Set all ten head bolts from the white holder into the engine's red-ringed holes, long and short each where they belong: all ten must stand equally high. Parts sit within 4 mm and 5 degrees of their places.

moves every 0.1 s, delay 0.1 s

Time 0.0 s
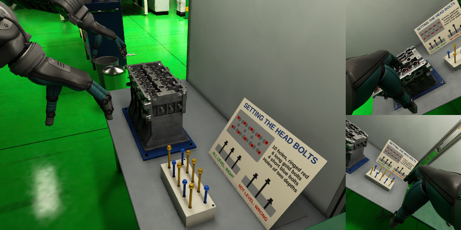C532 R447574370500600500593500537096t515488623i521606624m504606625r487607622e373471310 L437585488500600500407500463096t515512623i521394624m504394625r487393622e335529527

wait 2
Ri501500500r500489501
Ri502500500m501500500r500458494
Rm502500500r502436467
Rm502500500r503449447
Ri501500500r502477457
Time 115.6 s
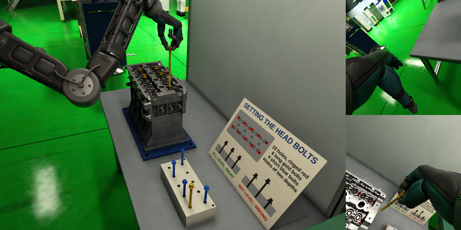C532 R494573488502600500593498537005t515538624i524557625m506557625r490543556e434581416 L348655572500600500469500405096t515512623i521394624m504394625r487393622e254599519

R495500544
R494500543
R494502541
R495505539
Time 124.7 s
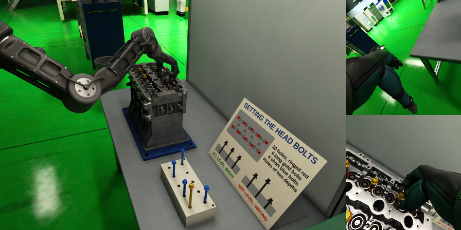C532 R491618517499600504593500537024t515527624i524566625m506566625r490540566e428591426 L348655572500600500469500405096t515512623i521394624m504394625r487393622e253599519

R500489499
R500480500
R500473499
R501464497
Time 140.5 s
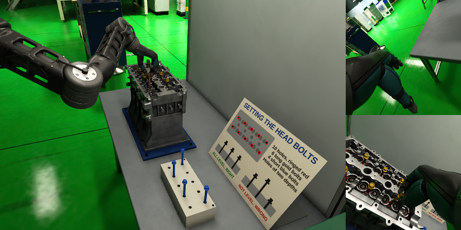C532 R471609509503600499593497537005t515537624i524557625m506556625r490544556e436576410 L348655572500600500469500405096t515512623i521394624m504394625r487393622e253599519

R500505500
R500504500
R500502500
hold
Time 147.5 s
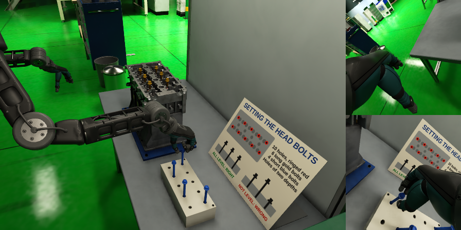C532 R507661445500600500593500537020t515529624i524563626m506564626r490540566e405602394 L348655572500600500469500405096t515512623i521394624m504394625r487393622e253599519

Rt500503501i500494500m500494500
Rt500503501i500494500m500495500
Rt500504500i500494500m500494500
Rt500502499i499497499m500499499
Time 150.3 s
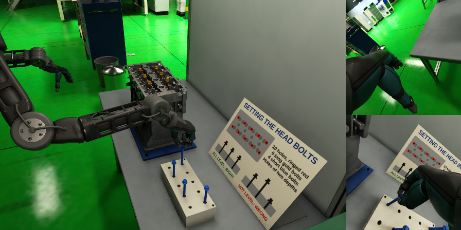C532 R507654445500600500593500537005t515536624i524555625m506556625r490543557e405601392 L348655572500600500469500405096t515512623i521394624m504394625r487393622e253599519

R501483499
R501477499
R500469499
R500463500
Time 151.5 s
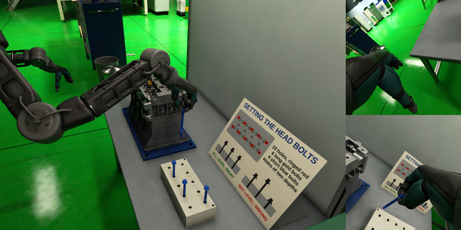C532 R507615452500600500593500537005t515536624i523555625m506556625r490544556e415593390 L348655572500600500469500405096t515512623i521394624m504394625r487393622e253599519

R500460519
R500461518
R500462520
R499463522
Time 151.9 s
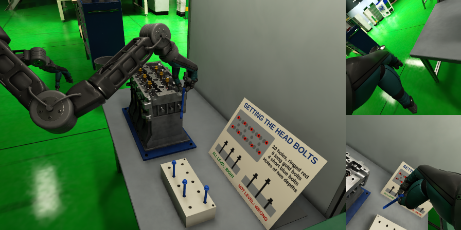C532 R507601459500600500593500537005t515536624i523555625m506556625r490544556e423586394 L348655572500600500469500405096t515512623i521394624m504394625r487393622e253599519

R497466527
R495470532
R492477537500500499500e518476511
R489483541501500499500
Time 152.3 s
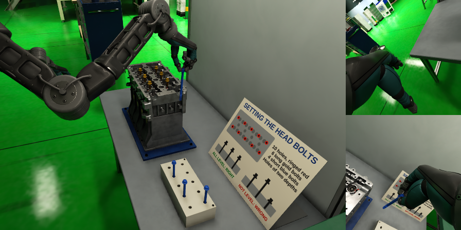C532 R506585470500600500593500537005t515536624i523555625m506556625r490544556e431578399 L348655572500600500469500405096t515512623i521394624m504394625r487393622e253599519

R487491542
R486495542
R485498541
R484499541
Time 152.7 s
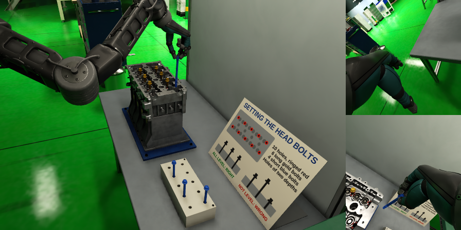C532 R502580485501600500593499537005t515536624i523555625m506556625r490544556e438569404 L348655572500600500469500405096t515512623i521394624m504394625r487393622e253599519

R485500538e512469511
R487500535501499499500e511468512
R489500531501500499500t502512496i499494498e507483516
R489500530e503505525
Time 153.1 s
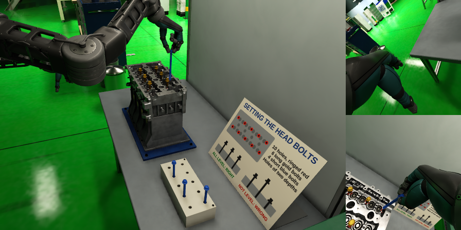C532 R495580503502600500593499537005t515536624i523555625m506556625r490544556e443556410 L348655572500600500469500405096t515512623i521394624m504394625r487393622e253599519

R488500532e500519533
R486501536e498521539
R486501540
R485501542
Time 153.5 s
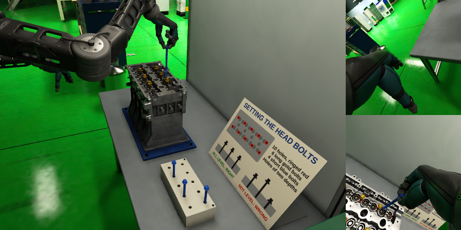C532 R490580515502600501593498537005t515536624i524555625m506556625r490544556e443561422 L348655572500600500469500405096t515512623i521394624m504394625r487393622e254599519

R484499542
R485499542500500499500
R486499541
R485500541
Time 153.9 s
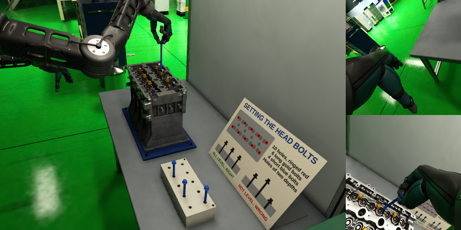C532 R484580533502600501593498537005t515536624i524555625m506556625r490544556e440566440 L348655572500600500469500405096t515512623i521394624m504394625r487393622e254599519

R484501540
R484501541
R485501541
R485500542
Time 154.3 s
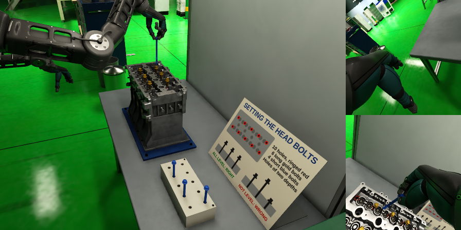C532 R478580549502600501593498537005t515536624i524555625m506556625r490544556e435567457 L348655572500600500469500405096t515512623i521394624m504394625r487393622e254599519

R485500541
R485503539
R486507535
R490514525
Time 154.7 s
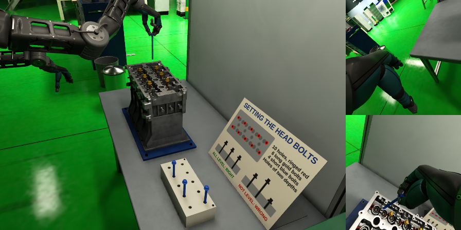C532 R471581566502600501593498537005t515536624i524555625m506556625r490544556e427563472 L348655572500600500469500405096t515512623i521394624m504394625r487393622e254599519

R495519514
R499519504
R500513501
R501506500
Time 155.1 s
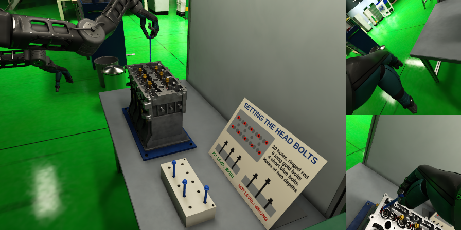C532 R469587573502600501593498537005t515536624i524555625m506556625r490544556e422563478 L348655572500600500469500405096t515512623i521394624m504394625r487393622e254599519

hold
hold
Rt503512496i499495498m499491495
hold
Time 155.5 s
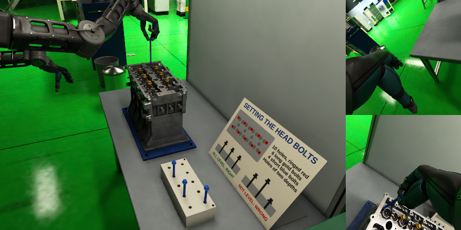C532 R469589573502600501593497537005t515536624i524555625m506556625r490544556e422564477 L348655572500600500469500405096t515512623i521394624m504394625r487393622e254599519

R500501500
R499503500500500499500
R499505500
R499507500499500498500
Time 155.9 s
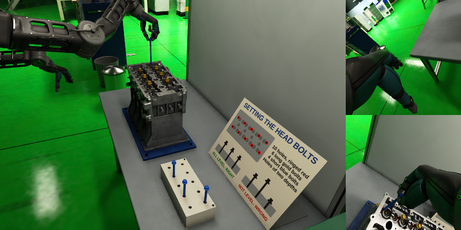C532 R469590573503600501593497537005t516536624i524555625m506556625r490544556e422565477 L348655572500600500469500405096t515512623i521394624m504394625r487393622e254599519

R499508501
R499508501t500512496
R499506501500500499500
R500505500
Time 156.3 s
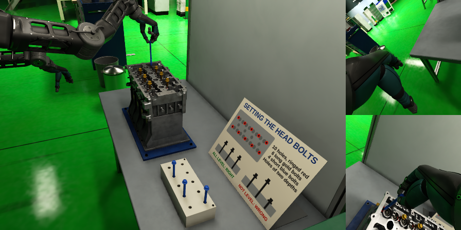C532 R468593573505600500593496537004t516536624i524555625m506556625r490544556e422566477 L348655572500600500469500405096t515512623i521394624m504394625r487393622e254599519

hold
R500501500
hold
hold
hold
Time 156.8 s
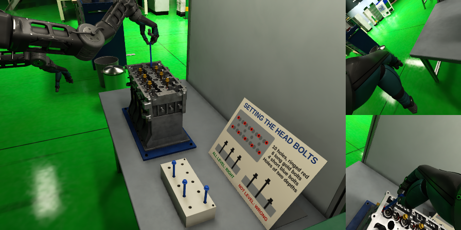C532 R468594573506600500593495537004t516536624i524555625m506556625r490544556e422567477 L348655572500600500469500405096t515512623i521394624m504394625r487393622e254599519

R500500500
R501501499501500500500
hold
R502501499502500500500
R501501500
R501501499501500501500
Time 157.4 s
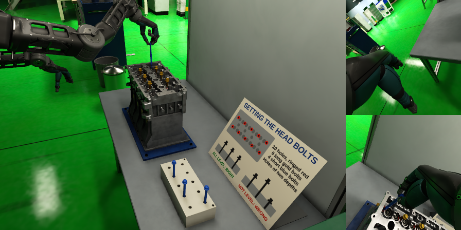C532 R469594573506600502593494537004t516536624i524555625m506556625r490544556e422567476 L348655572500600500469500405096t515512623i521394624m504394625r487393622e254599519

R500501499501500501500
hold
hold
hold
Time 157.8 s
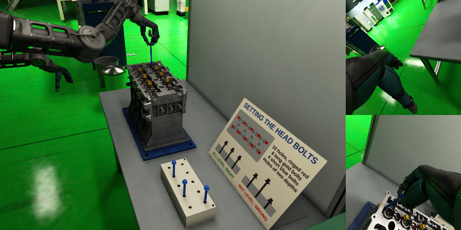C532 R469595573505600503593495537004t516536624i524555625m506556625r490544556e423568475 L348655572500600500469500405096t515512623i521394624m504394625r487393622e254599519

R499501501
R499502501
R499505501
R500506500
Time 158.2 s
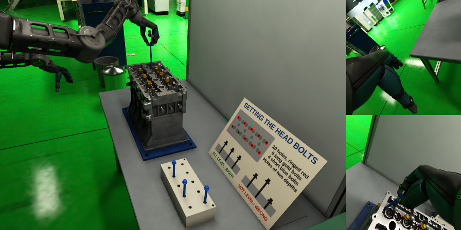C532 R469596573505600503593495537004t516536624i524555625m506556625r490544556e423568475 L348655572500600500469500405096t515512623i521394624m504394625r487393622e254599519

R501507500
R501507500
R500507501
R499506500
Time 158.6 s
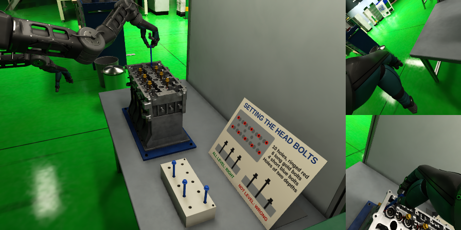C532 R469599573505600503593495537004t516536624i524555625m506556625r490544556e422569475 L348655572500600500469500405096t515512623i521394624m504394625r487393622e254599519

R500506500e502500498
R501505499
R501503500
hold
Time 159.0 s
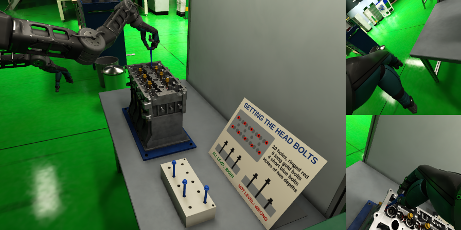C532 R469601573505600503593495537004t516536624i524555625m506556625r490544556e423570474 L348655572500600500469500405096t515512623i521394624m504394625r487393622e253599519

Rt499512496
hold
R500500500
R500504500
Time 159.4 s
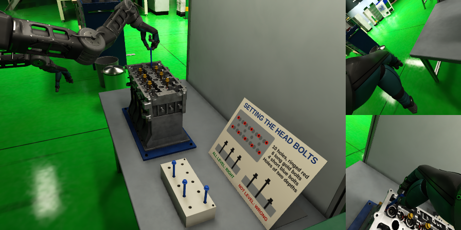C532 R469601573505600503593495537004t515536624i524555625m506556625r490544556e423570474 L348655572500600500469500405096t515512623i521394624m504394625r487393622e253599519

R500509500
R499514500
R498516500
R499517500
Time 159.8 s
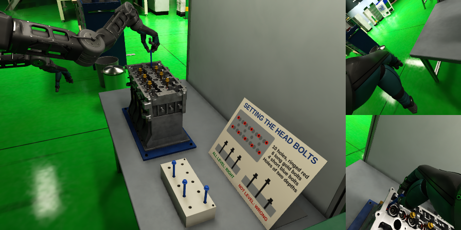C532 R469605573505600503593495537004t515536624i524555625m506556625r490544556e422571474 L348655572500600500469500405096t515512623i521394624m504394625r487393622e253599519

R500516500
R500516500
R499514500
R500512500
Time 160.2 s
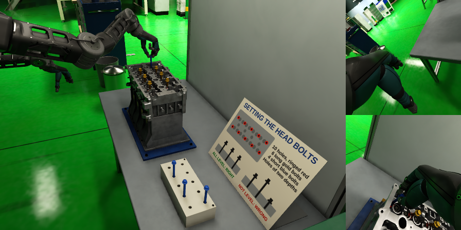C532 R468612573505600503593495537004t515536624i524555625m506556625r490544556e421573474 L348655572500600500469500405096t515512623i521394624m504394625r487393622e253599519

R500509500
R500508500
R500506500
R500505500
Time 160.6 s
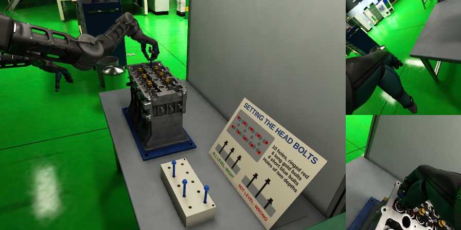C532 R468616573505600503593494537004t515536624i524555625m506556625r490544556e420575474 L348655572500600500469500405096t515512623i521394624m504394625r487393622e253599519

R501504500
hold
hold
hold
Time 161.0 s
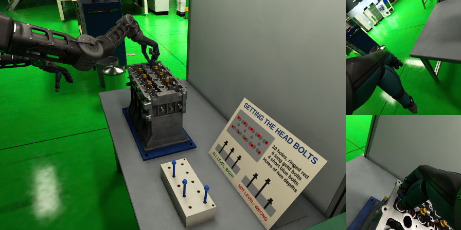C532 R468617573505600503593495537004t515536624i524555625m506556625r490544556e420575474 L348655572500600500469500405096t515512623i521394624m504394625r487393622e253599519

Rt501509497i499496499m500493496
Rt500503499i500499500m500498499
Rt500499500i500501500m500501500
Rt500497500i500503500m500503500
Rt500495500i500505500m500505500
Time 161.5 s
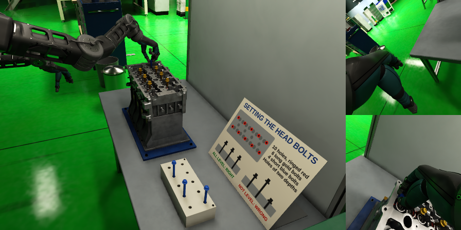C532 R468617573505600503593495537006t515536624i525556626m506557625r490544556e420575474 L348655572500600500469500405096t515512623i521394624m504394625r487393622e253599519

Rt500491500i500511500m500509500r500498504
Rt500494500i499508500m500507500r500497506
Rr500497507
Rr500499505
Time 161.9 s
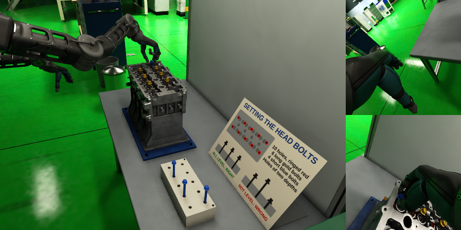C532 R468617573505600503593495537022t515528624i524565626m506565625r490542559e420575474 L348655572500600500469500405096t515512623i521394624m504394625r487393622e253599519

Rt500500501r500500504
hold
Rr500500502
hold
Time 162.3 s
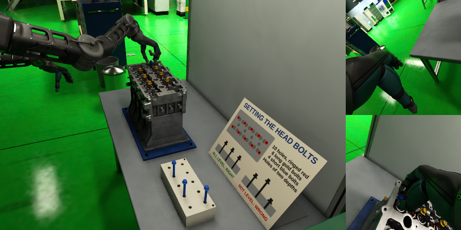C532 R468617573505600503593495537024t515527624i524566626m506566625r490541565e420575474 L348655572500600500469500405096t515512623i521394624m504394625r487393622e253599519

hold
R500495500
R500490500
R500480500
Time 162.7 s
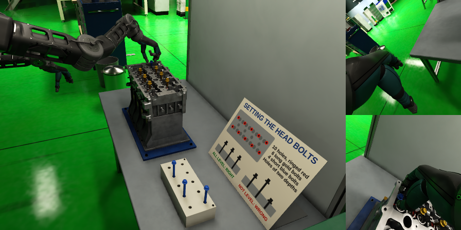C532 R468616573505600503593495537024t515528625i524566626m506566625r490540566e420575474 L348655572500600500469500405096t515512623i521394624m504394625r487393622e253599519

R500473499
R501464498
R501459495
R502456487e514487491
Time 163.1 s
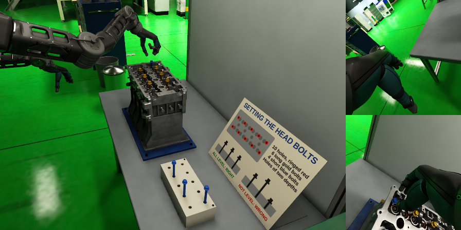C532 R468606573505600503593494537024t515528625i524566626m506566625r490540566e422572474 L348655572500600500469500405096t515512623i521394624m504394625r487393622e253599519

R504457478
R508462467
R509470461
R511479455
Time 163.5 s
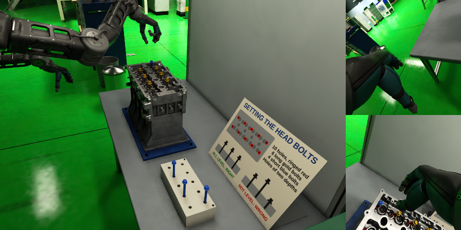C532 R470589565505600503593494537024t515528625i524566626m506566625r490540566e428569467 L348655572500600500469500405096t515512623i521394624m504394625r487393622e253599519

R511485453499500501500
R511489451
R510491451
R510490450499500501500
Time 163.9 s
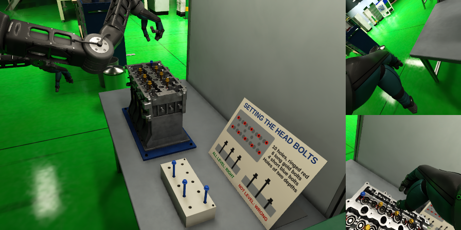C532 R474582546505600503593495537024t515528625i524566626m506566625r490540566e436569451 L348655572500600500469500405096t515512623i521394624m504394625r487393622e253599519

R509488450e514487451
R510487450
R511488451499500501500
R509491460
